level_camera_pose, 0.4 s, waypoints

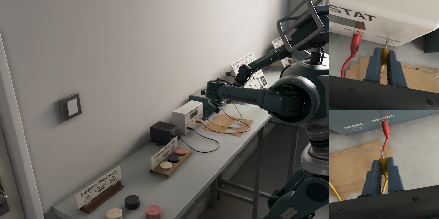R 342 656 1720, -36 90 24, 57 0 82, 11. L 192 708 1611, -43 85 29, 56 0 83, 11. Base. Camera 1604, -2 37 93, 100 4 0
R586664680464590524557500582011 L548677653457585529556500583011 B500500500

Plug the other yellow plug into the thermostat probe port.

R586664680464590524557500582000 L547677653457585529556500583000 B500501500
